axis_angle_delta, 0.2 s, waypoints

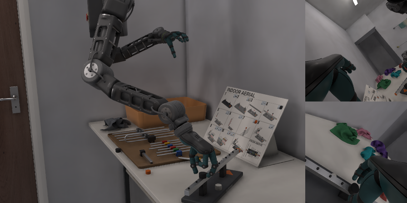R 255 -666 99, 0 -2 -100, 73 -69 1, 35, tips 15 22 124, 24 72 125, 6 72 125, -10 40 66. L 359 121 459, 24 -66 -71, -24 67 -70, 96, tips 15 12 123, 21 -106 124, 4 -106 125, -13 -107 122. Base. Camera -70 -1809 579, 14 97 -20, 99 -15 -4

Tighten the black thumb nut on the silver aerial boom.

right position: -0.2 -0.2 -0.4; rotation: 0.04 -0.01 1.00 19.8; gripper: 3.6; thumb: 0.0 -0.1 0.0; middle: 0.0 0.0 0.0; ring: 0.0 0.0 0.0
left position: 0.0 0.0 -0.1; rotation: 0.42 -0.67 0.61 0.1
